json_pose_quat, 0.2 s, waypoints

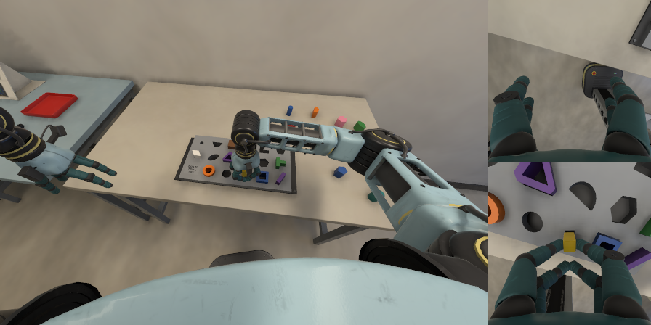R 401 -47 60, 0 0 -100, 10 -100 0, 12, tips 18 -14 130, 19 14 131, -19 6 128, -19 -6 128. L 378 399 164, 0 0 -100, 0 -100 0, 112, tips 19 66 131, 19 -66 131, -19 -66 131, -19 66 131. Base. Camera 123 -7 561, 55 -7 -83, -13 -99 0
{"right": {"position": [0.401, -0.047, 0.060], "rotation": [0.000, -0.999, -0.048, 0.002], "gripper": 0.012, "thumb": [0.018, -0.014, 0.130], "index": [0.019, 0.014, 0.131], "middle": [-0.019, 0.006, 0.128], "ring": [-0.019, -0.006, 0.128]}, "left": {"position": [0.378, 0.399, 0.164], "rotation": [0.000, -1.000, 0.000, 0.001], "gripper": 0.112, "thumb": [0.019, 0.066, 0.131], "index": [0.019, -0.066, 0.131], "middle": [-0.019, -0.066, 0.131], "ring": [-0.019, 0.066, 0.131]}, "base": [0.000, 0.000, 0.000]}

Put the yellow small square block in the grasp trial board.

{"right": {"position": [0.401, -0.047, 0.058], "rotation": [-0.002, -0.999, -0.046, -0.001], "gripper": 0.000, "thumb": [0.018, -0.003, 0.126], "index": [0.019, -0.002, 0.124], "middle": [-0.019, -0.001, 0.124], "ring": [-0.019, 0.001, 0.124]}, "left": {"rotation": [0.001, -1.000, 0.000, 0.001]}}
